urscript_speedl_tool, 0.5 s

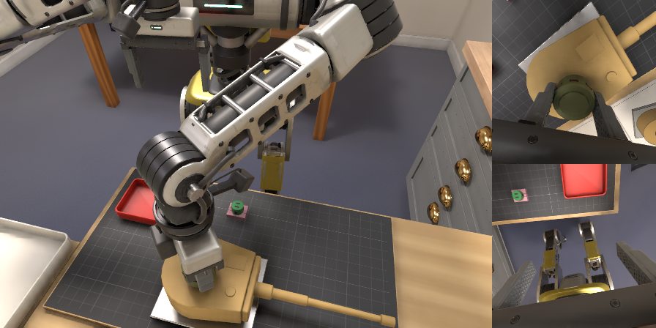R -131 317 513, 0 100 0, -99 0 11, 110. L -71 454 232, 1 100 0, 43 0 -90, 49. Base. Camera 555, 0 72 70, 100 0 0

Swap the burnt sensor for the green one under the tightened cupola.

speedl(in_tool([0.000, 0.000, 0.000, 0.00, 0.00, 0.00]), a=5) # right
rq_move(0) # right
speedl(in_tool([0.000, -0.001, -0.004, 0.00, 0.00, 0.00]), a=5) # left
rq_move(156) # left
set_base([0.000, 0.000, 0.000])
